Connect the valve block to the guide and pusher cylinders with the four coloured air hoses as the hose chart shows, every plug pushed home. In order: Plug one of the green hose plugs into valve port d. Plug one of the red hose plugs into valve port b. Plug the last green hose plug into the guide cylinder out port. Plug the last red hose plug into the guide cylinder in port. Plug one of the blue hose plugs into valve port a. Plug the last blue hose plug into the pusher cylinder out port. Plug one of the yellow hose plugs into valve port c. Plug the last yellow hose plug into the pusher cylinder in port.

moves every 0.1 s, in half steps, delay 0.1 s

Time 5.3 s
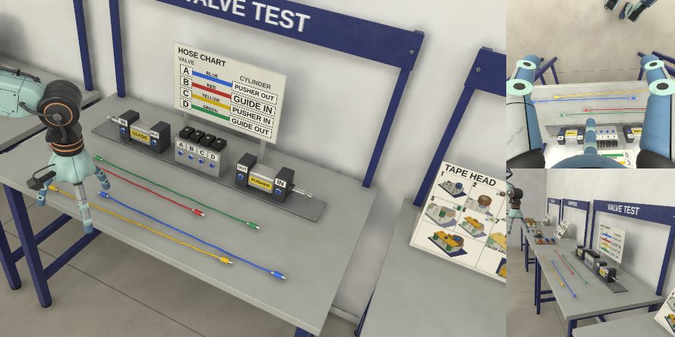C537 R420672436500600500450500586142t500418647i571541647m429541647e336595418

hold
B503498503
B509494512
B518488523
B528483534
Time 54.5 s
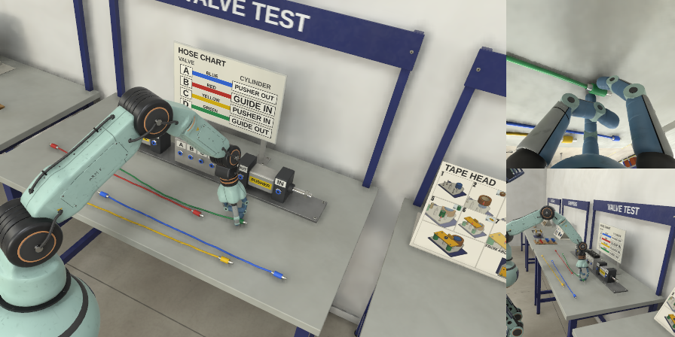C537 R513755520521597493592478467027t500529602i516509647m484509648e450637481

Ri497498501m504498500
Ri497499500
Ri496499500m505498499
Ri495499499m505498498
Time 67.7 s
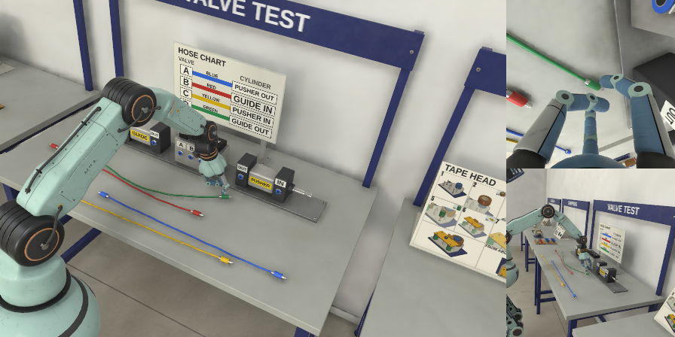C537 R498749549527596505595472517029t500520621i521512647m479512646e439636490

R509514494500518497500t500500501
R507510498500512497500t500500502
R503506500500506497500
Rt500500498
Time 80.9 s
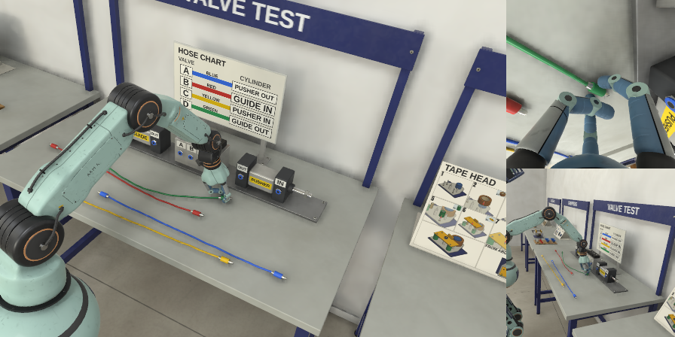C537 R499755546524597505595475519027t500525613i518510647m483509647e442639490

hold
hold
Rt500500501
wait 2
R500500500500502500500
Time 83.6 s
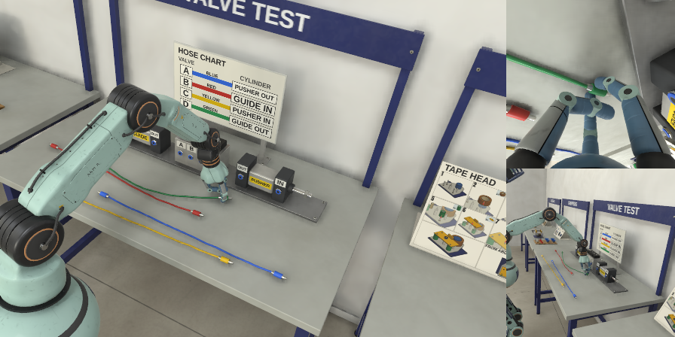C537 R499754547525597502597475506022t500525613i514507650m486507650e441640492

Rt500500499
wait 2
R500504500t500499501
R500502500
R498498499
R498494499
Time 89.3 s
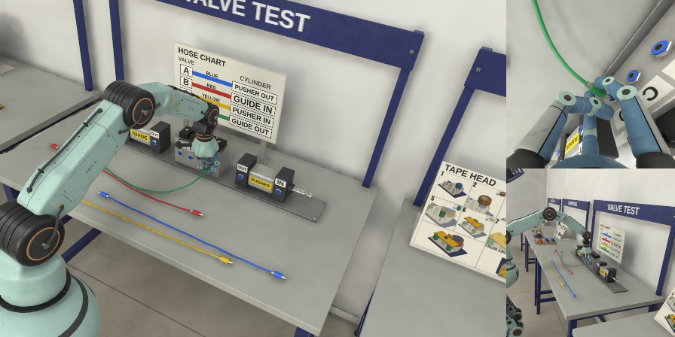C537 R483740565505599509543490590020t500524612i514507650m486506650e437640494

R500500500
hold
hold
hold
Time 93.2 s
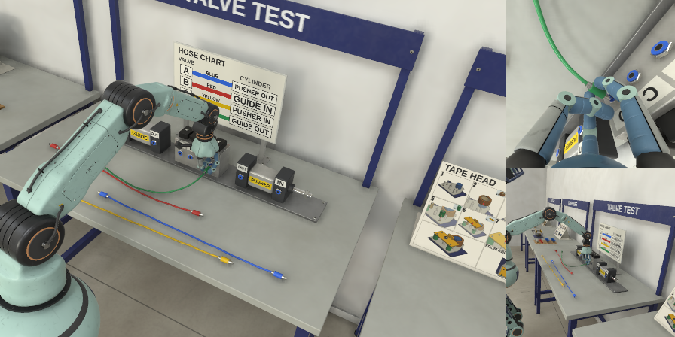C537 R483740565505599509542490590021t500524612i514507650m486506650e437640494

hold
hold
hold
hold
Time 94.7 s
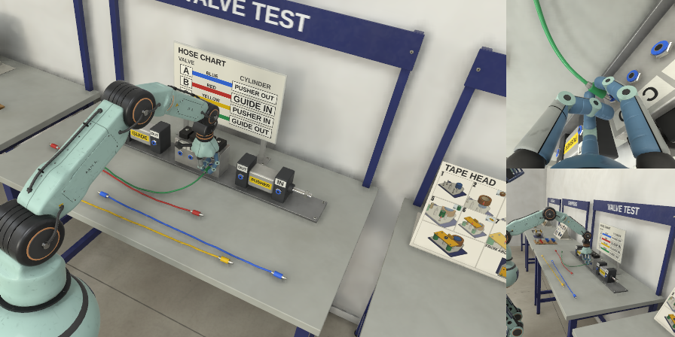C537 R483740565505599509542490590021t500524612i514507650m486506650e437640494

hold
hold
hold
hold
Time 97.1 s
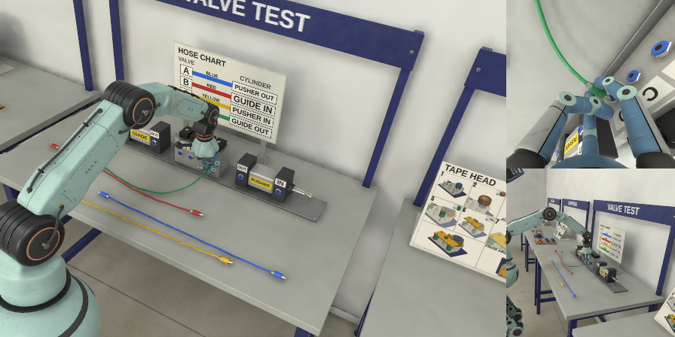C537 R483740565505599509542490590021t500524612i514507650m486506650e437640494

hold
hold
hold
hold
hold
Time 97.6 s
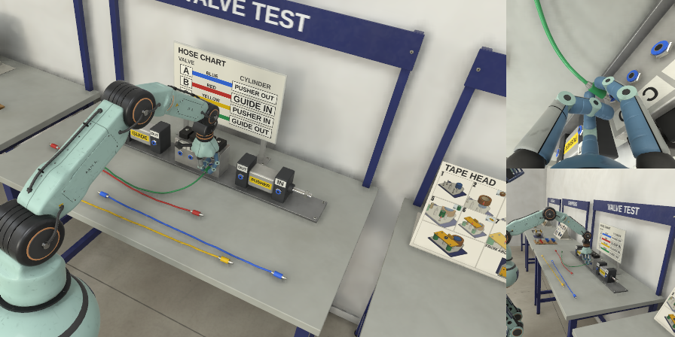C537 R483740565505599509542490590020t500524612i514507650m486506650e437640494

hold
hold
hold
hold
hold
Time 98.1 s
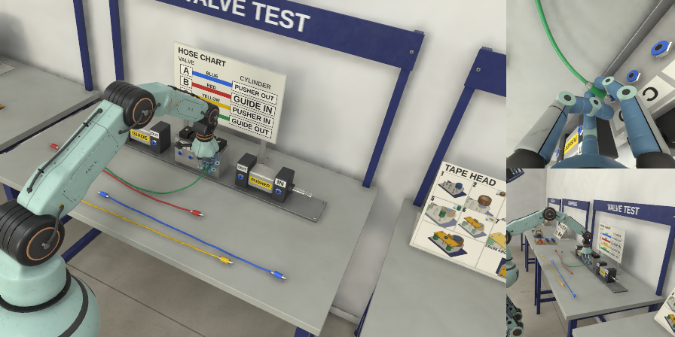C537 R483740565505599509542490590021t500524612i514507650m486506650e437640494

hold
R499502502
hold
R499504502
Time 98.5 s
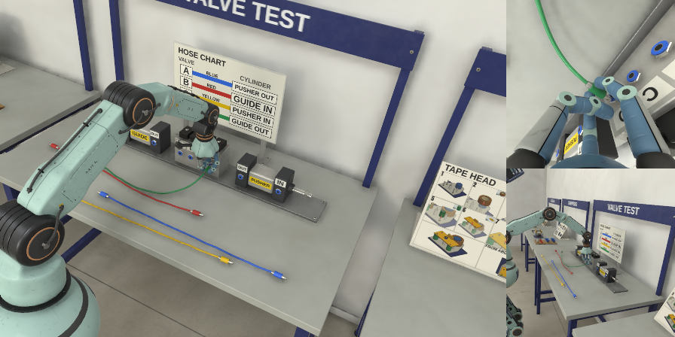C537 R483741565505599509542490590020t500524612i514507650m486506650e437640494

R499506502
hold
R500502503
R502500504
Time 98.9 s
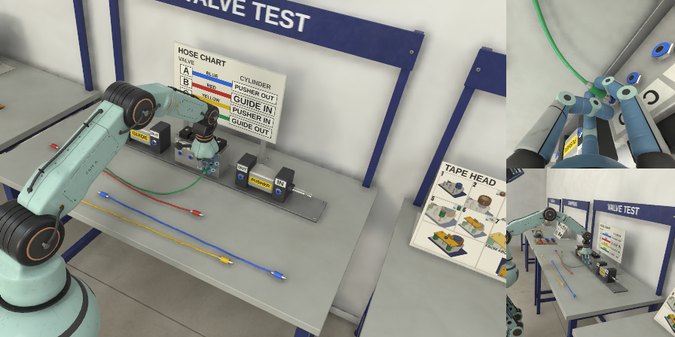C537 R483741565505599509542490590021t500524612i514507650m486506650e437640495

R502500504
R502500504
R504498505
R505496504
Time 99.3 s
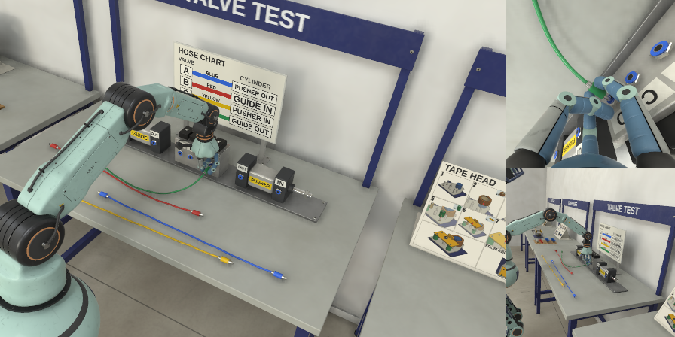C537 R484742566504599509542490590020t500524612i514506650m486505650e438642495

R503494502
R503496502t500500501
R503496502
hold
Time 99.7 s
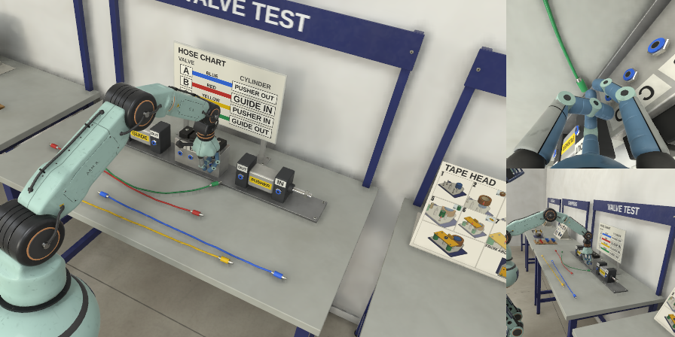C537 R484740567505599509542490590015t500524612i509506649m490506649e438642495

R502498501t500500499
hold
hold
Rt500500501
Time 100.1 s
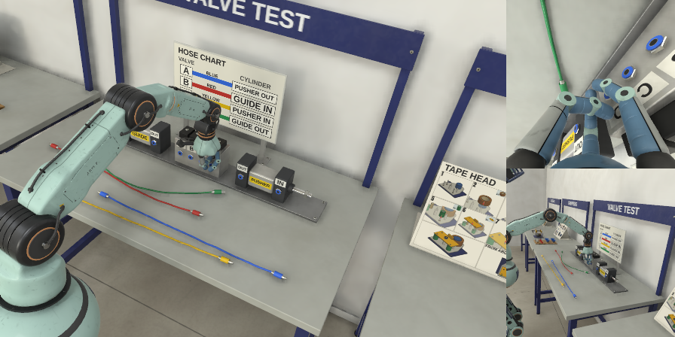C537 R485740567505599509542490590015t500524612i509506649m490506649e438642495

hold
hold
Rt500500498
Ri504502500m496502500
Rt500500498
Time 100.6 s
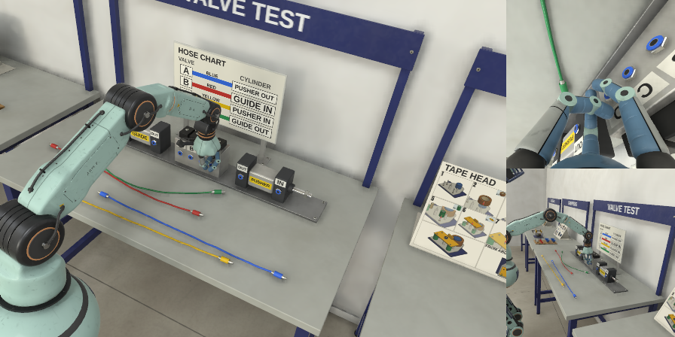C537 R485740567505599509542490590015t500524612i509506649m490506649e438642495

hold
Rt500500501i504502500m496502500
Ri504502500m496502500
Rt500500502
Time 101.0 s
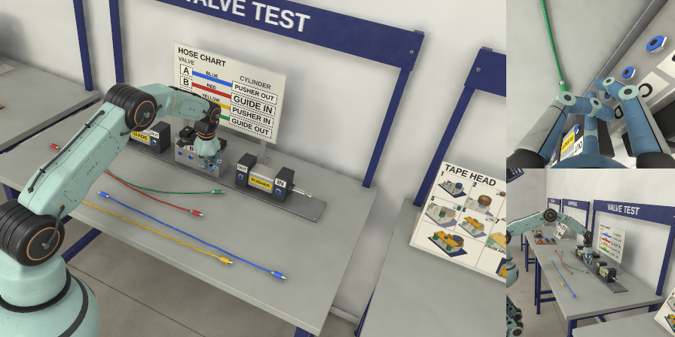C537 R485740567505599509542490590022t500524611i514508649m486508649e438642495

Ri504502500m496502500
Ri503501499m498501499
Rt500500499i501501499
Ri500500499m501499499
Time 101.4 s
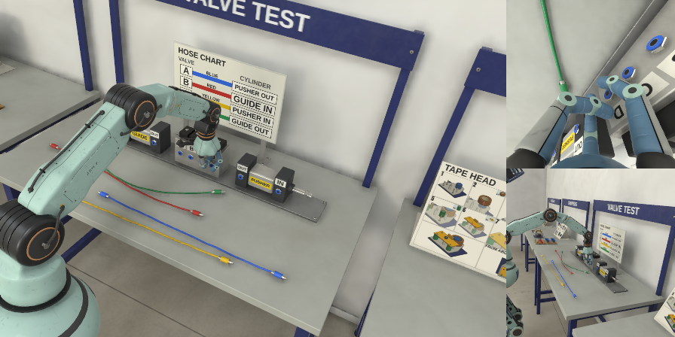C537 R485740567505599509542490590027t500524613i517510648m482510648e438642495

Ri499500499m501499499
Rt500500501
hold
R500500500500502500500
R501500496501506498500
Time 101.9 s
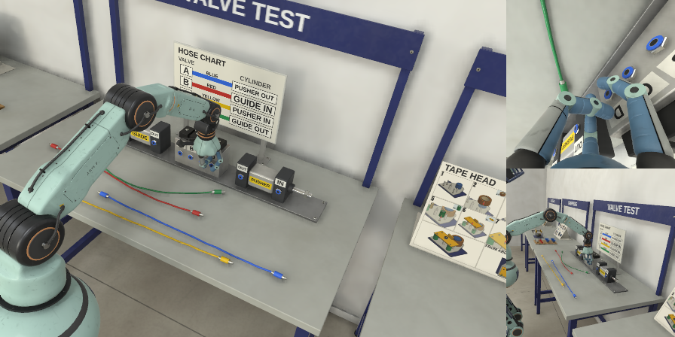C537 R485740567505599509543490590026t500524613i516510647m484509647e438642495

R500502490504510498500t500500499
R499502482507516498500
R498504476507522498500
R499506474506528495500t500500501
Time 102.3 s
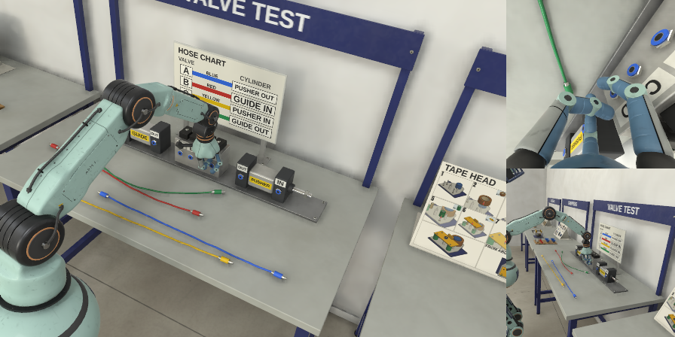C537 R485741563508599513553485584026t500525612i516510647m484509647e437637492

R501508476506530495500
R503506480506532495500
R505508484505532494500
R507508488505530494500t500500499
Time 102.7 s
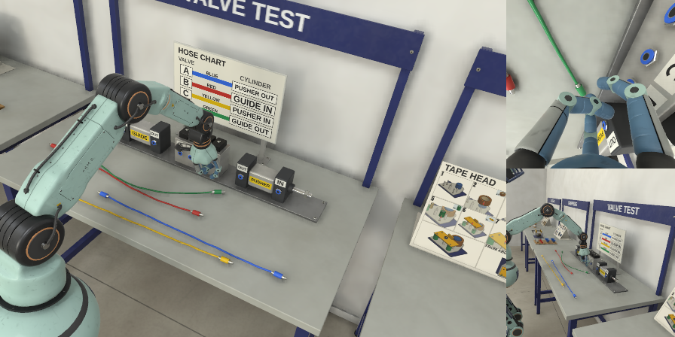C537 R485742559515598514570479568026t500525613i516510647m484509647e435633490

R509510492504530495500
R512512491502532494500
R512514491502532494500t500500501
R510516490502532494500
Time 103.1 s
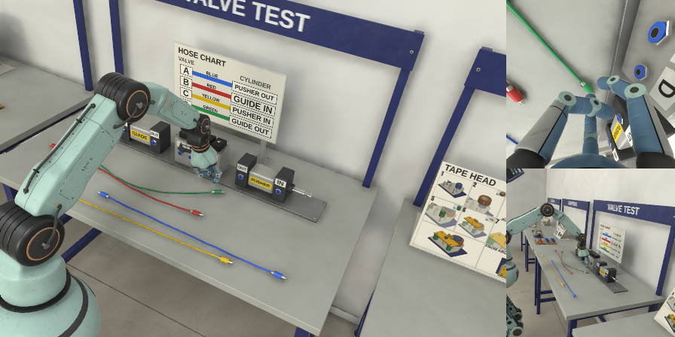C537 R488745557522597512584474549026t500525612i516510647m484509647e435633491

R509516492504532495500
R510516493504532495500
R510516493501532496500t500500499
R509516494501528496500
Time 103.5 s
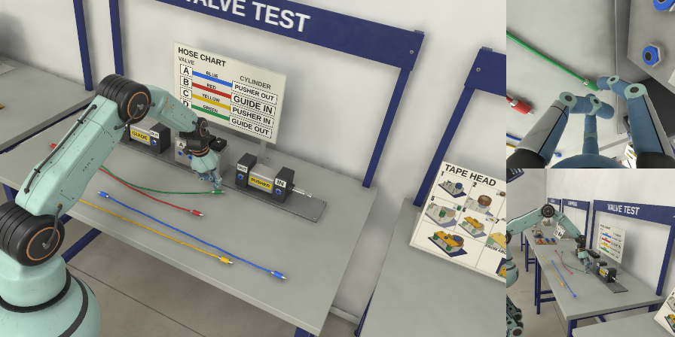C537 R491748555528596508592471526026t500525613i516510647m484509647e435635492

R509514494501522496500
R508510496501516498500
R505506496501512498500t500500501
hold
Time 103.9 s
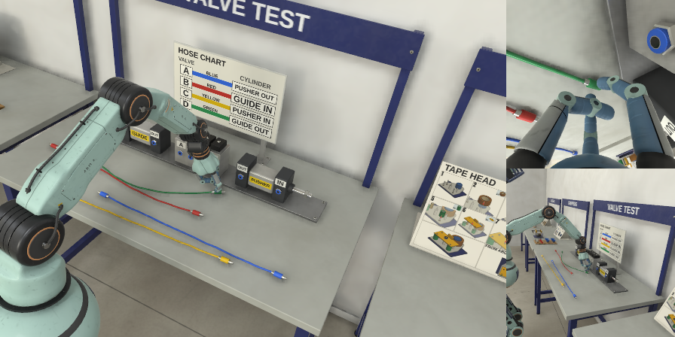C537 R492751554531595505594469513026t500525612i516510647m484509647e436637493

R500502500500502500500
Rt500500499
hold
hold
R500502500t500500501
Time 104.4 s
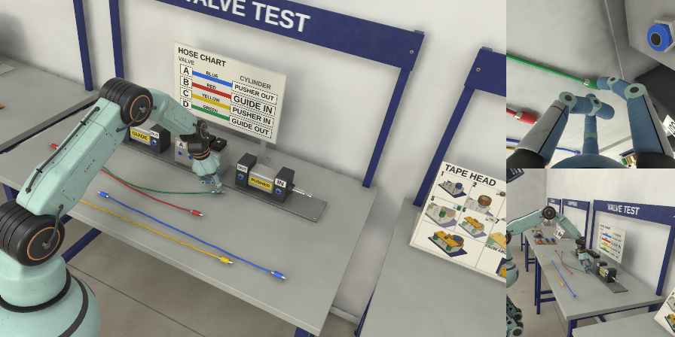C537 R492751554531595504594469512026t500525612i516510647m484509647e436638494

R500506500
R500512500500498500500
R500516500
R501514498500498500500t500500499
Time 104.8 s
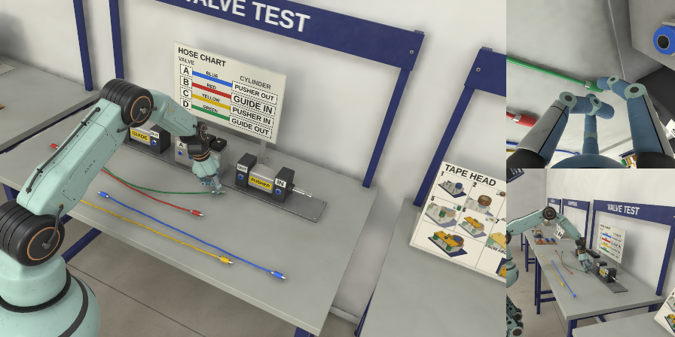C537 R492753554531595505594469513026t500525613i516510647m484509647e436639494

R501512498500498500500
R498510499
R498508499
Rt500500501
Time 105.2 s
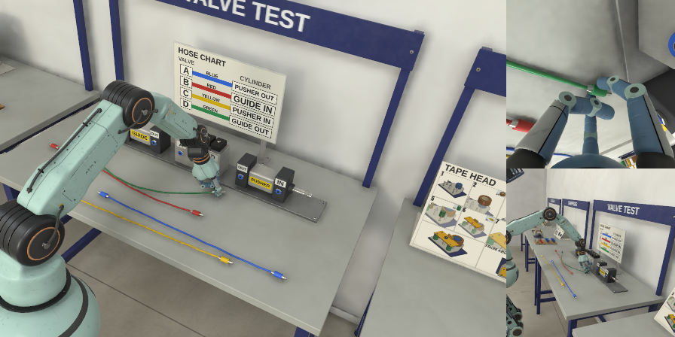C537 R492755553531595505594469514026t500525612i516510647m484510647e437640495

hold
hold
Rt500500499i500499500m499500500
Ri497497500m503497500
hold
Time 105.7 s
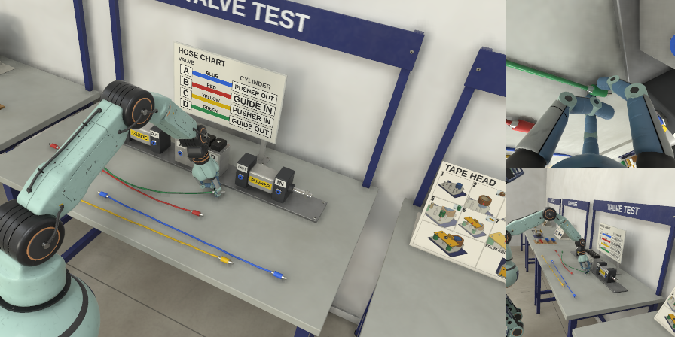C537 R492755553531595505594469514026t500525612i516510647m484510647e437640495

hold
Rt500500501i499499501m501499501
hold
R500504500i500500501
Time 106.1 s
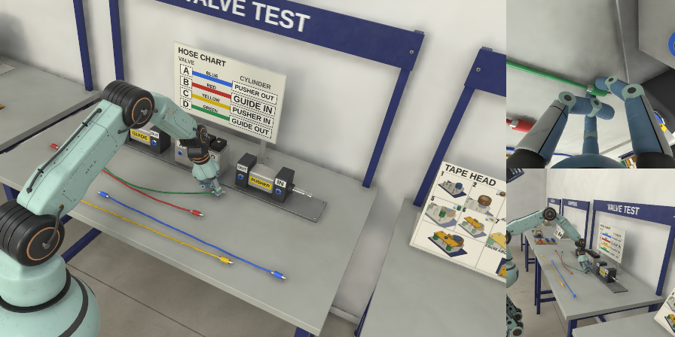C537 R492755553531595505594469514023t500525613i515508648m485509648e437640495

Rt500500499i501500500m500499500
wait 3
Rt500500501
R500502500
hold
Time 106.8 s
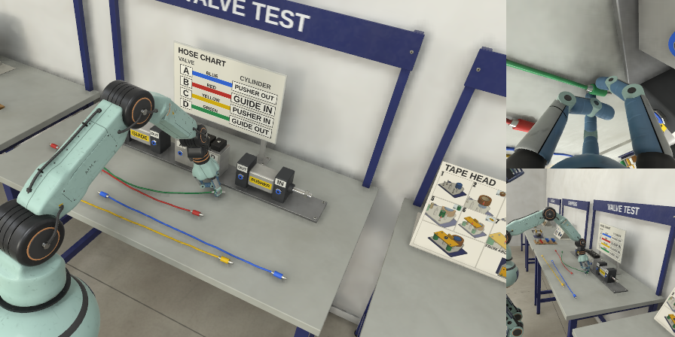C537 R492755553531595505594469514023t500525612i515509648m485508648e437640495

R500500500t500500499
hold
R502498501
Rt500500501m501498500
Rm502499500
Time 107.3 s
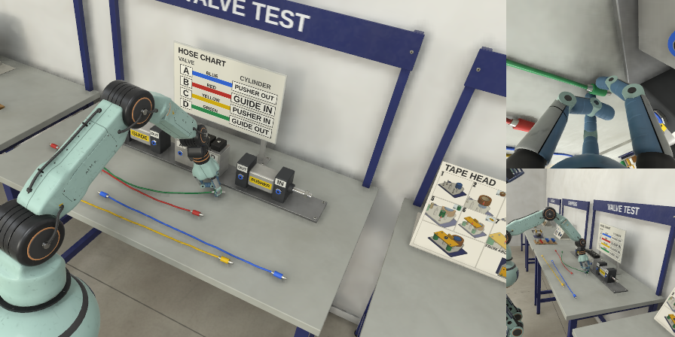C537 R492755553531595505594469514024t500525612i516508648m485508648e437640494

hold
hold
Rt500500499m502499500
Rm502498500
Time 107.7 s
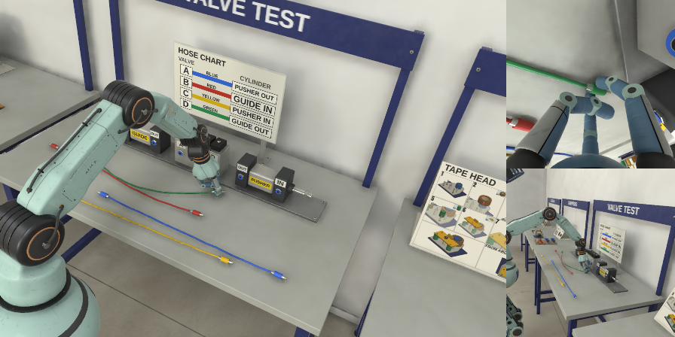C537 R493755553531595505594469514023t500525613i516508648m486507648e437640494

hold
R500498500t500500501i499499500m502498500
R500496500i498499500
R500494500i498498500m502498500
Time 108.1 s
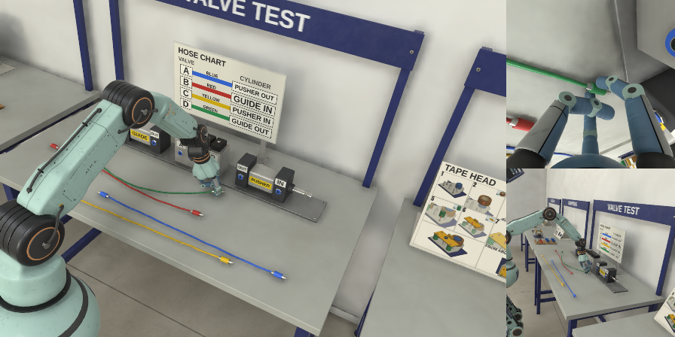C537 R493754553531595505594469514022t500525613i516508648m487506649e437639494

R500492500m503498500
R500492500t500500499i498499500
R498492499
R498494499
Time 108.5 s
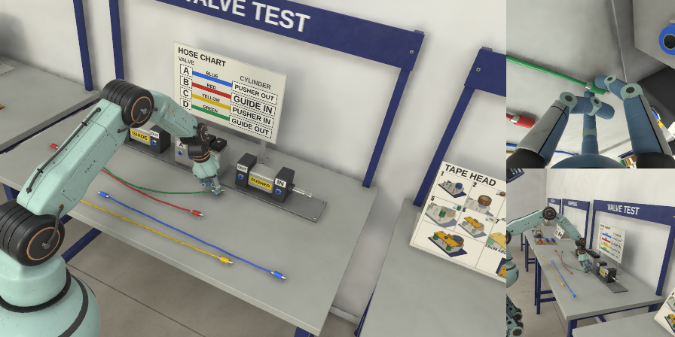C537 R492753553531595505594469514021t500525613i516507649m487505650e436638494

R500496500
Rt500500501m503499500
R500498500
hold
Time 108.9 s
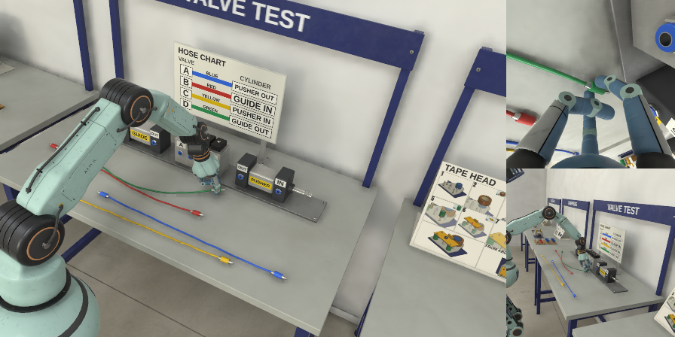C537 R492752553531595505594469514021t500525613i516507649m488504650e436638494

hold
hold
R496496502500494500500
R490492500500488500500
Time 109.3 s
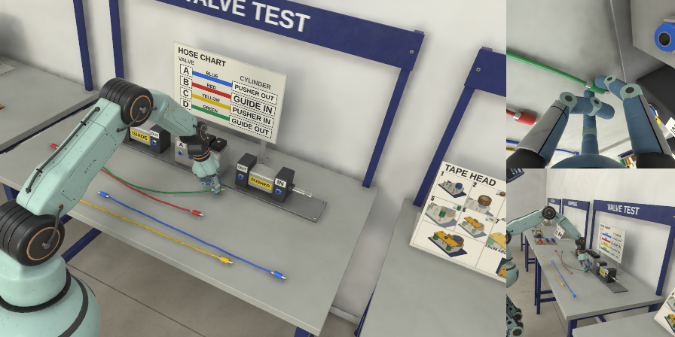C537 R492752553531595505594469515021t500525613i516507649m488504651e436637493

R484486498500484500500
R480482497500480500500
R477478500500476500500
R479480502500474500500
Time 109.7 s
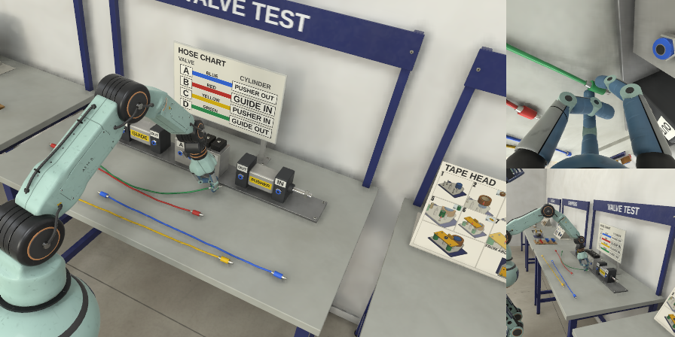C537 R488749553530595509591469527021t500525613i516507649m488504650e433632491

R480482503500472500500
R483484502499472502500
R485488504499472502500
R489490504500472500500
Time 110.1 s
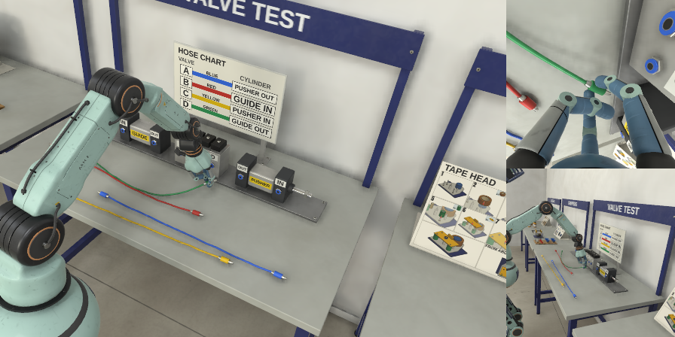C537 R484745554527595515583469546021t500525613i516507649m488504650e432628488

R492490507500472500500
R494492508500472500500
R494494508500472500500
R494494511500472500500
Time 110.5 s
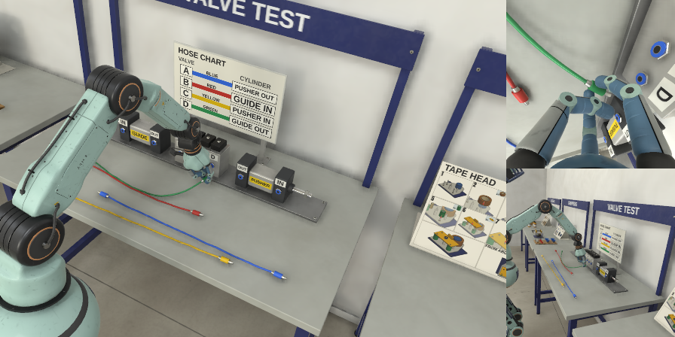C537 R482743556524595520571469563021t500525613i516507649m488504650e432627487

R496494512502472501500
R499496512502472501500
R502498514500472500500
R505500516500474500500
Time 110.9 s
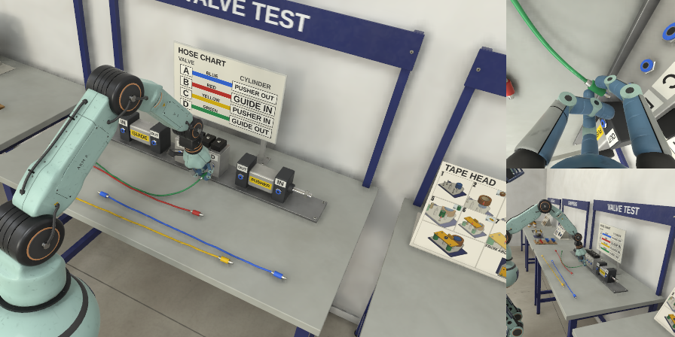C537 R481742558518595525556469576021t500525613i516507649m488504650e433627487

R507500518500476500500
R507500518500480500500
R506500515500486500500
R506500512500490500500t500500499
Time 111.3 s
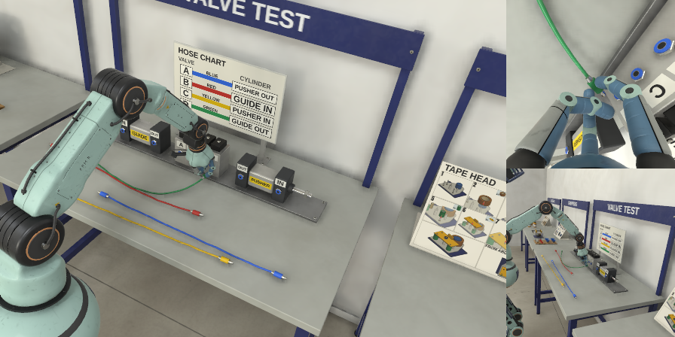C537 R482742562514595528544469584019t500525613i515507649m489504650e434629488

R504502505500494500500t500499500
hold
hold
hold
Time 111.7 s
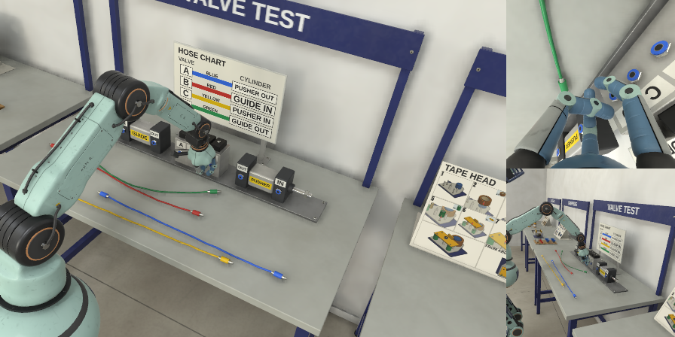C537 R483742563513595528539469586018t500524613i514507648m490504650e435631488

Rt500501499
Rt500496506i494498499m500502499
Rt500492512
Rt500491512i494498498m500501499
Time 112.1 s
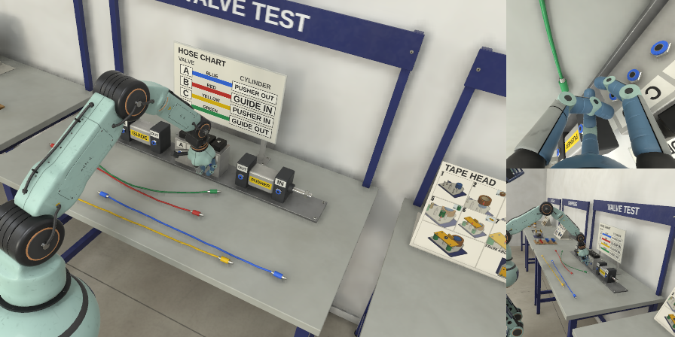C537 R483742563513595528540469586015t500523616i512506648m491504649e435631488

Rt500492509m502500498
Rt500492508i498499499m502499498
Rt500492507
Rt500495502
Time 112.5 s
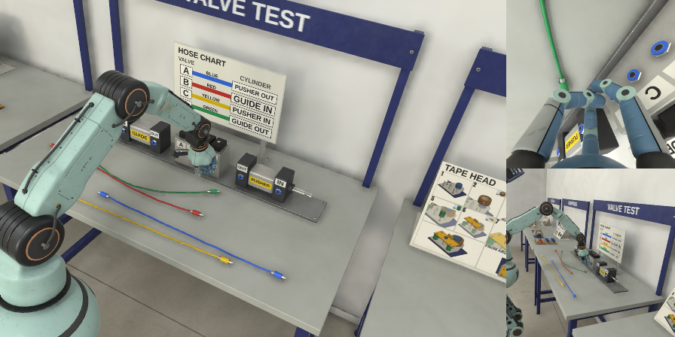C537 R483742563513595528540469586003t500511629i508504647m492504647e435631488

Rt500495502m501500500
Rt500495502
Rt500495502
Rt500495502
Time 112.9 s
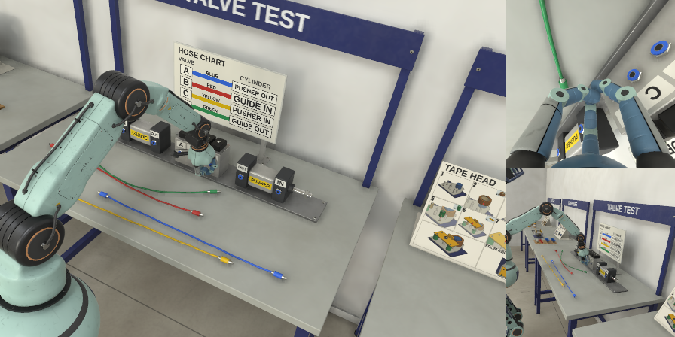C537 R483742563513595528540469586000t500505632i508504647m492504647e435631488

Rt500495502
Rt500495501
Rt500490502
R500500497496498499500t500490502
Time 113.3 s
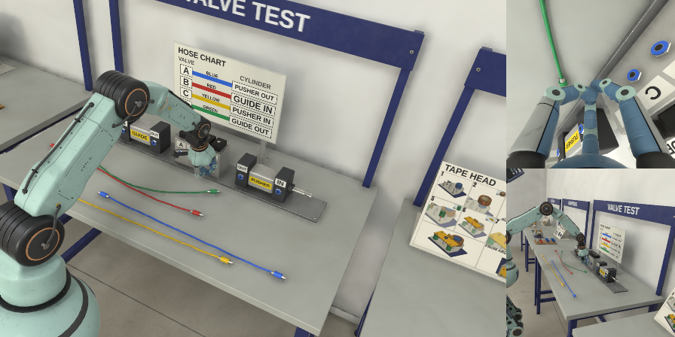C537 R483742563513595528540469586000t500502633i508504647m492504647e435631488

R500500493490496497500t500486505
R504500488483494492500t500475512
R505500486480490490500t500476512
R505500486477486490500
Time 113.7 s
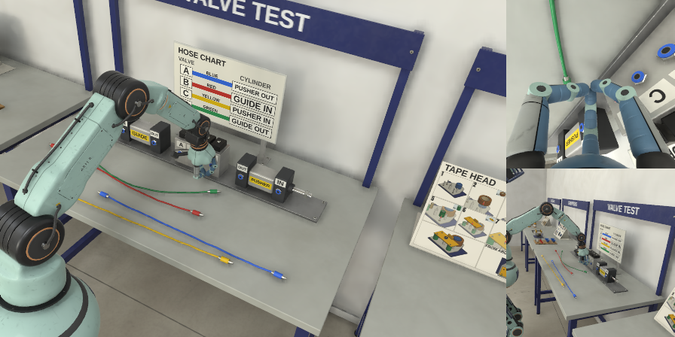C537 R484742561516597520535475590009t500480642i508504647m493504647e434632490

R506502485474484491500
R506502485476482489500t500498500
R506504485476480489500
R507506488479476492500
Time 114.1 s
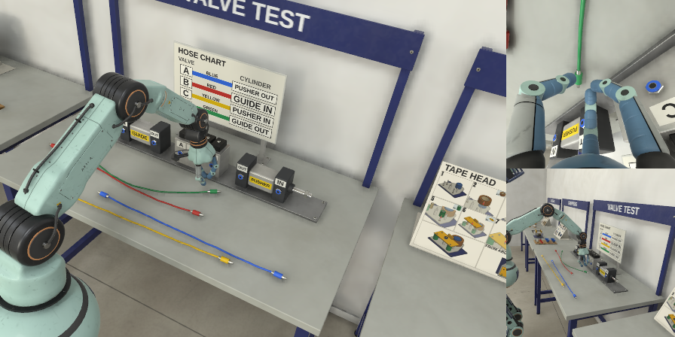C537 R485742557522597505521490597017t500468647i508504647m493504647e433634492

R506508492484474495500
R506510495491470498500
R506512495496468502500
R508516496498468503500
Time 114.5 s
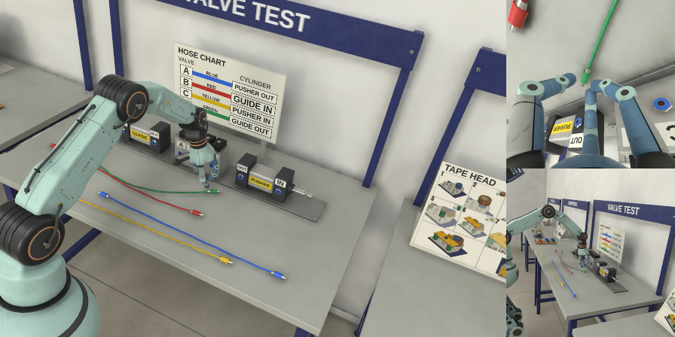C537 R487744556524597501500500600017t500468646i508504647m493504647e434636493

R507520500499470504500
R506518505501474506500
R505514506502478504500
R503512502502482504500
